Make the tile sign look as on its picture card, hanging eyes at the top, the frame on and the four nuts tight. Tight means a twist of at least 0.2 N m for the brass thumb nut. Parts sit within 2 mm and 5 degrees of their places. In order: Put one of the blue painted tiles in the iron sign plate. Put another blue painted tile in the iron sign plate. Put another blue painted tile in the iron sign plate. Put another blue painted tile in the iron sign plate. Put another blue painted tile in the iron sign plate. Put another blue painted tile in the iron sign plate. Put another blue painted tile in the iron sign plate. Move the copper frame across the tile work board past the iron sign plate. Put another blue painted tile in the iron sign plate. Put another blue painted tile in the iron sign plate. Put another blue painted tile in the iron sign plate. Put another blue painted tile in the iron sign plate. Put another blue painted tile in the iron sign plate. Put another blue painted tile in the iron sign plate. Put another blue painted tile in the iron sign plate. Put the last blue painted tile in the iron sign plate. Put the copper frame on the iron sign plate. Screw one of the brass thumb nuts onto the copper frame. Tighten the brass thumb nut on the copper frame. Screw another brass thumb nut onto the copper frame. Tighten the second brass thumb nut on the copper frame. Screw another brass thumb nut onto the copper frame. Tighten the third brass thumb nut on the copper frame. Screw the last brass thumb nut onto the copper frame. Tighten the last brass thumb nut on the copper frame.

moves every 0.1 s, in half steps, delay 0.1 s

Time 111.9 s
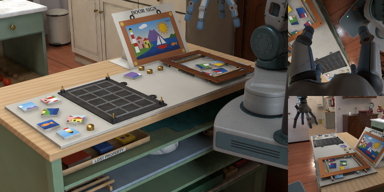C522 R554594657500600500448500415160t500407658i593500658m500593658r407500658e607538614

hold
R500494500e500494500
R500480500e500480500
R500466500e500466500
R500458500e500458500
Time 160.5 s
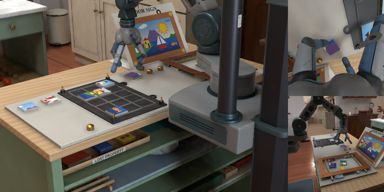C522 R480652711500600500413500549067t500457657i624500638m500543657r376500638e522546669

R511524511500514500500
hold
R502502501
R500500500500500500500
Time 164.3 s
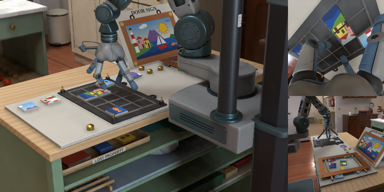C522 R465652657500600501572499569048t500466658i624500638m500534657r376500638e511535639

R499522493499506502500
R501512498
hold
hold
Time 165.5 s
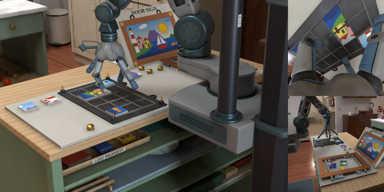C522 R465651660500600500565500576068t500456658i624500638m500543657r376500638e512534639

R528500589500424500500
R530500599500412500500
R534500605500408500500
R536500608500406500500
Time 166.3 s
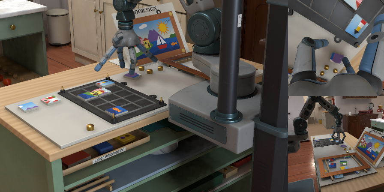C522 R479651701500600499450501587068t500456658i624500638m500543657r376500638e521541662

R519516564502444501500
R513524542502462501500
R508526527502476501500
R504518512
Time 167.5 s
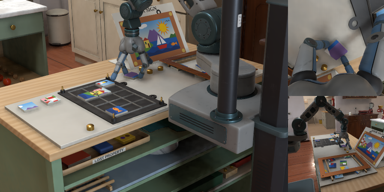C522 R483662715500600500420500560055t500461657i624500638m500536657r376500638e521551674

R500512500t500503499i499500501m500494498
R500512500500500500500t500506498i494500505m500488496r503500503
Rt500510496i493500506m500483494r507500506
R500512500t500510497i493500506r507500506
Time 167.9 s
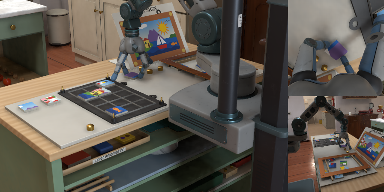C522 R483663715500600500420500560051t500463657i621500640m500533656r377500639e520551674

R497508501t500508498i493500505m500489497r507500506
R497506501t500507499i493500505m500491498r507500505
R497502501t500506499i493500505r507500505
R497500501i493500505m500493498r507500505
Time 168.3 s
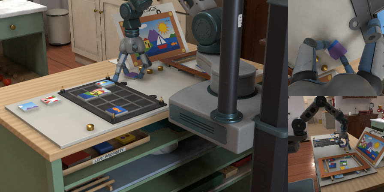C522 R483663715500600500420500560050t500463657i613500647m500532656r386500647e520551674

R500494500i493500505r507500505
R500484500t500506499i493500504m500494498r507500504
R500470496500504500500i494500504r504500502
R496458488500510500500
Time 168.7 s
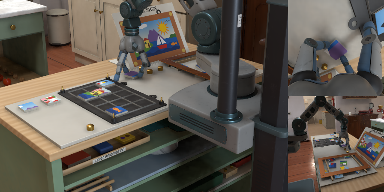C522 R483661715500600500420500560050t500463657i605500652m500533657r394500652e521550674

R492454473500524500500i496500502r503500502
R486458455500538500500i499500500r505500503
R479470435500554500500i501500499e502472458
R473488418500570500500i499500500r501500500
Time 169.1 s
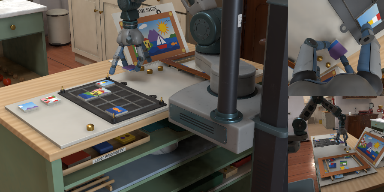C522 R481652708500600500434500575050t500463657i601500654m500533657r398500654e522544668

R471498403498584499500i497500501
R466500395498590499500r501500500
R463498391500594500500i497500501r503500501
R467498391500594500500
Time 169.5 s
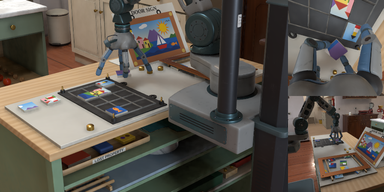C522 R474651687500600500489500599050t500463657i599500655m500533657r399500654e519539657

R468498394498592499500
R468500398497590501500
R470502410499580502500
R477504425500564500500
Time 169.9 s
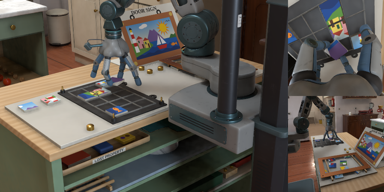C522 R467651665500600500552500585050t500463657i597500656m500533657r402500655e514535644

R484510446498546499500
R490522466498530499500
R496526483500516500500
R499520493500506500500
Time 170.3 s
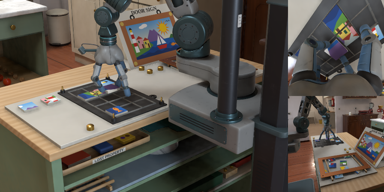C522 R464654655500600500576500565050t500463657i597500656m500533657r402500655e509535638

R499512497
hold
hold
hold
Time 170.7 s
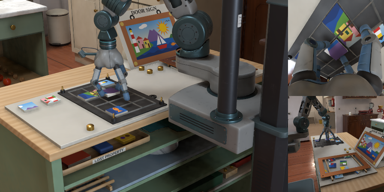C522 R464657655500600500577500564050t500463657i597500656m500533657r402500655e507536638

hold
R504512502t500504499i501500500m500495499
R506522502502498501500t500503499i503500499m500496499r498500499
R504522502t500502499i505500498r496500498
R500516500i506500497m500496499r494500497
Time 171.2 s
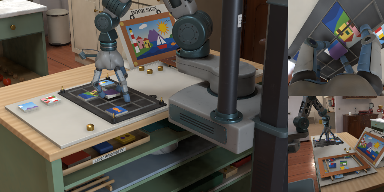C522 R464659655500600501576500565051t500463657i599500655m500534657r402500655e506537639

R500510500i506500497r493500497
R500508500t500503500i506500497r494500497
Ri505500497r495500497
hold
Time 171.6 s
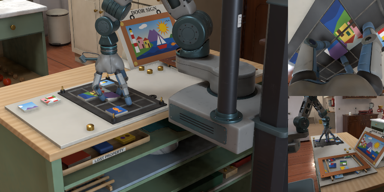C522 R464661655500600501576500565051t500463657i605500652m500534657r394500652e504538639

Ri503500498r497500498
R502504501500500500500
Rr498500499
Ri502500499
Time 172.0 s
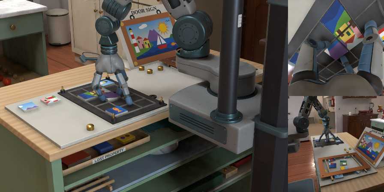C522 R464661655499600501576500565051t500464657i609500650m500534657r391500650e504538639

Rt500501500i501500500m500498500
Rt500501500i499500500m500501500r501500501
Rt500498500m500502500
Rt500495500m500505500
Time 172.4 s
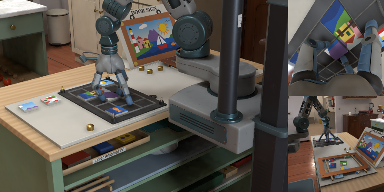C522 R464661655499600501576500565052t500463657i610500649m500534657r390500649e504538639

Rt500492500i504500497m500509500r497500497
Rt500491500i509500494m500511500r492500494
Rt500491501i512500492m500511501r490500492
Rt500492501i509500493m500509501r490500492
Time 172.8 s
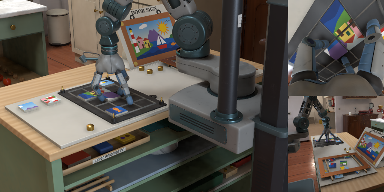C522 R465661655499600501576500565064t500458657i614500646m500541657r386500646e504538639

R501496498i507500494m500507501r492500494
R499486497t500499500m500499500
R494472498t500508499i501500499m500489498r500500501
R486458498t500516496i497500502m500477494r504500504
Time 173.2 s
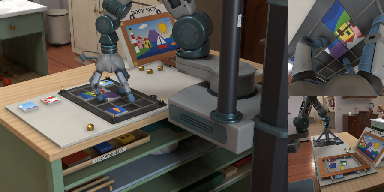C522 R465659655499600501576500565073t500453657i623500639m500546657r377500639e505537639

R470458499t500502500i501500499m500496500r499500499
R450466496498500499500m500507502
R427478494
R405492493t500497501
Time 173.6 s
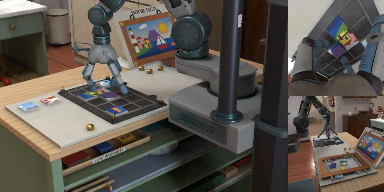C522 R457652654499600500576500565061t500458657i623500639m500539657r377500639e506536637

R389500491500502500500
R378502491m500501500
R378500491500502500500
R385500491
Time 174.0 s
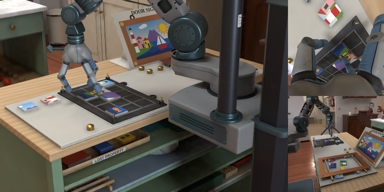C522 R433651652500600500577500564067t500457657i624500638m500543657r376500638e492543635

R398504490
R415512491
R438520494
R460526498
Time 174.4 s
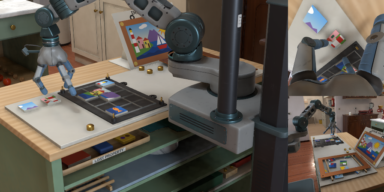C522 R413653651501600499577500564068t500457657i624500638m500543657r376500638e477556633

R480522502
R493512501
hold
hold
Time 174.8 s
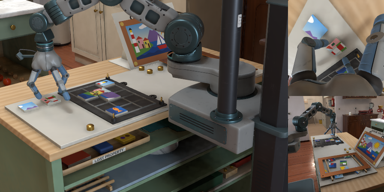C522 R409657651500600500577500564068t500457657i624500638m500543657r376500638e473562633

R500498500
R500502500t500506500m500495500
R499520502t500510500
R499538502t500505500m500495500
R499538502t500505500m500495500
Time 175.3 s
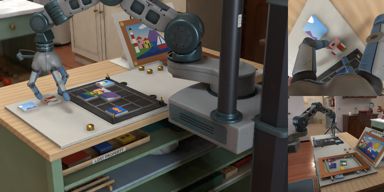C522 R409658651500600500577500564059t500462657i624500638m500540657r376500638e472563633

R500528500m500495500
R500514500t500501500m500499500
R502514501t500504499i498500502m500493498r501500501
Rt500508497i494500505m500487496r504500504
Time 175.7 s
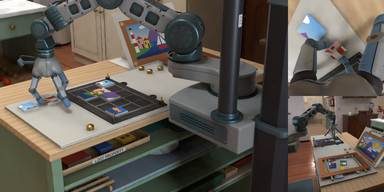C522 R409662651500600500577500564054t500465657i624500638m500538657r376500638e471565633

Rt500510497i493500506m500483495r507500506
Ri493500506m500484495r507500506
R500510500t500507498i493500505m500487497r507500506
R500506500t500506498i493500505m500488497r507500505
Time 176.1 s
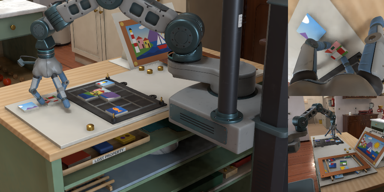C522 R409663651500600500577500564051t500466656i618500644m500536656r382500643e471565633

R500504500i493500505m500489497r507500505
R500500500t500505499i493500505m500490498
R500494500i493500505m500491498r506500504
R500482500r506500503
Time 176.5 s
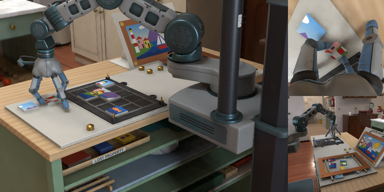C522 R409663651500600500577500564050t500467656i610500650m500536657r389500649e471565633

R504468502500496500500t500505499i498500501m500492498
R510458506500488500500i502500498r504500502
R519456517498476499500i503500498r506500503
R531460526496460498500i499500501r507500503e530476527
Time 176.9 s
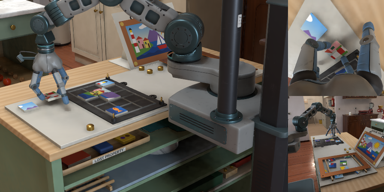C522 R410657651500600500574500567050t500466657i605500652m500536657r395500652e473562633

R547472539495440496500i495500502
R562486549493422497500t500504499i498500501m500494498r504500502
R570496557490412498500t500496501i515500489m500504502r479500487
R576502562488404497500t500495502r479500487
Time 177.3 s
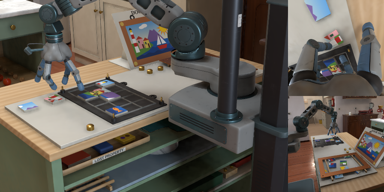C522 R419651659502600497542502591038t500471656i603500653m500528655r402500655e480556640

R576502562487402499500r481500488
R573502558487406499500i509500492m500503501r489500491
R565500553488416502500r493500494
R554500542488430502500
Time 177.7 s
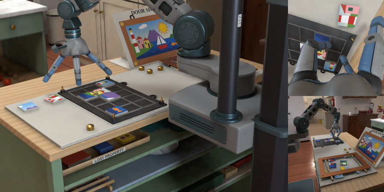C522 R435651671506599492474509596047t500467658i620500642m500533657r380500642e490554651

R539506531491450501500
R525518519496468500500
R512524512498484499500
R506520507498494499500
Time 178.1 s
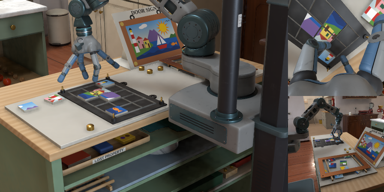C522 R444653678509599489439514578048t500467658i624500638m500533657r376500639e495554657

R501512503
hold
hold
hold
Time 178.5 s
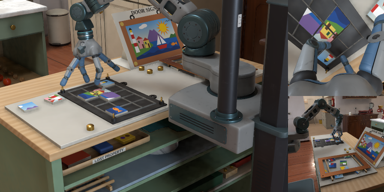C522 R444656679509599488437515576048t500467658i624500638m500533657r376500639e494556658

R500488500t500488500m500512500
R501476498502500501500
R497464497506506502500
R494456493508514506500
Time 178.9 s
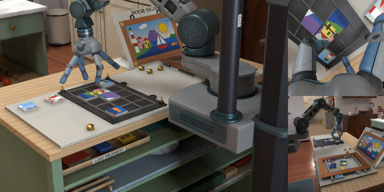C522 R444653679509599489437514577067t500456658i624500638m500543657r376500639e495554657

R486452486512528507500
R480456481513544505500
R469480474513560505500
R462500471511574505500e488496471
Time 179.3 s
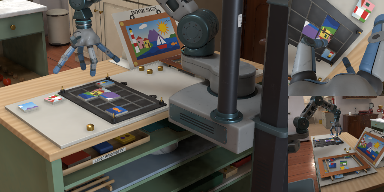C522 R441643676503600496458505591071t500455658i624500638m500545657r376500639e498548652

R459492468507582503500
R458472465504586502500
R459484464500586500500
R462506467500580500500
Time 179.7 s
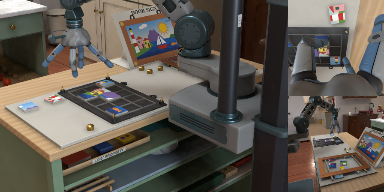C522 R432641669500600500516500599071t500455658i624500638m500545657r376500638e495547645

R469506476500568500500
R473490480499552502500
R483486484499536502500
R490490492500522500500
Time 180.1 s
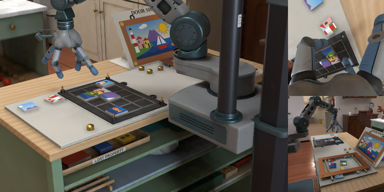C522 R426640664500600500558500581071t500455658i624500638m500545657r376500638e489549641

R495496496
hold
R500500500500500500500
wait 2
R498502499500492500500t500503499i500500501m500497499
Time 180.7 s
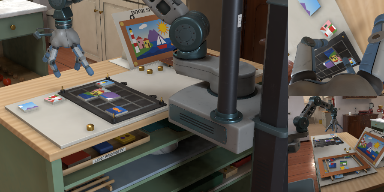C522 R425640663500600500564500577071t500455658i624500638m500545657r376500638e488549640

R496506498500482500500t500506498i497500503m500492498r502500502
R492512494500468500500t500502500i500500501m500497500r500500499
R487518490500452500500t500505499i497500503m500493499r502500501
R481526483500434500500t500498501i502500498m500503501r499500499
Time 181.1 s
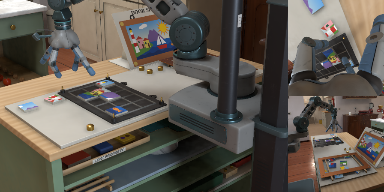C522 R424641662500600500553500585062t500459656i623500639m500540656r377500639e487550640

R475530481499420502500
R473534480499410502500i502500498
R473534480500404500500
R474526479502406501500
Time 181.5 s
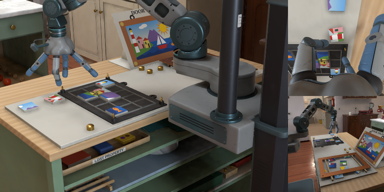C522 R419647659500600500501500600066t500457657i624500638m500542657r376500638e483554640

R474516479502412501500
R479514483500424500500
R482516486500440500500
R489524491499460502500
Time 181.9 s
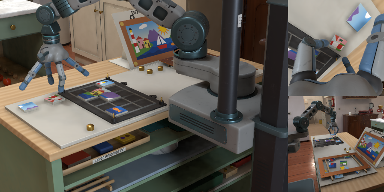C522 R414651655500600500441500581067t500457657i624500638m500543657r376500638e479560638

R493526495499476502500
R498518499500490500500
hold
R500500500
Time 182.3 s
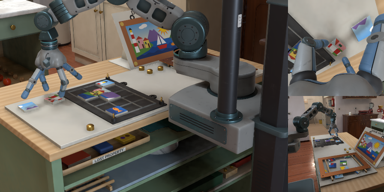C522 R412656654500600500425500567067t500457657i624500638m500543657r376500638e477563638

hold
hold
hold
R501520503t500505500m500495500
R502540505m500491500
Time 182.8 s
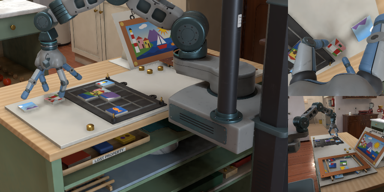C522 R412656653500600500426500567067t500457657i624500638m500543657r376500638e477563638

R501542503t500505500m500496500
R502528501t500505500m500496500
R501512498t500502500m500499500
R500512500t500503499i498500501m500494499r501500501
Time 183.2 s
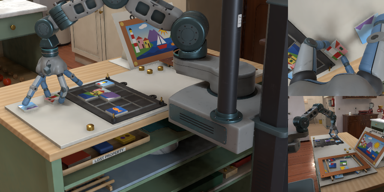C522 R412662654500600500426500567055t500463657i624500638m500537657r376500638e475566639

Rt500507498i493500506m500487497r506500505
Rt500510497m500484495r507500506
Ri493500505r507500506
R500508500t500508498i493500505m500488496r507500505
